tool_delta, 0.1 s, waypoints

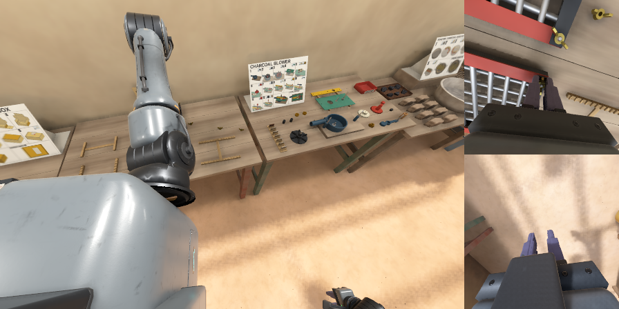R 405 837 -163, 0 100 0, 9 -1 -100, 24. L -302 731 586, 1 100 0, 92 -1 39, 13. Base. Head 85 58. Camera 1608, 0 85 53, 100 0 0

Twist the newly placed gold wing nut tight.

R500500501500500500500 L498499498500500574487 B500500500 E497500
